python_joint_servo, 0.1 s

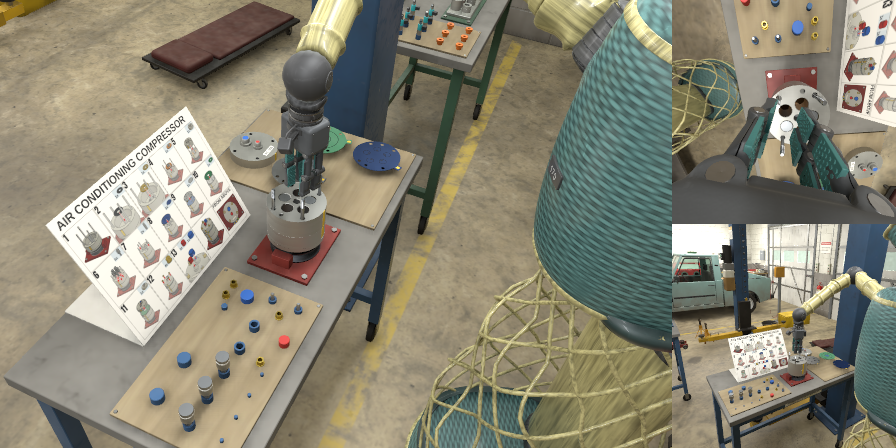R joints 115 42 51 122 95 62 24, 615 -154 230, 1 1 -100, 74 -67 0, 29. Torso joints 828. Camera 567 761 991, -2 -72 -69, -100 -4 7
arm.servo_j([2.010, 0.738, 0.892, 2.123, 1.663, 1.083, 0.418])
arm.gripper.move(0.029)
torso.move(0.828)

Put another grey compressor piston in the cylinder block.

arm.servo_j([1.954, 0.610, 0.922, 2.046, 1.678, 1.050, 0.459])
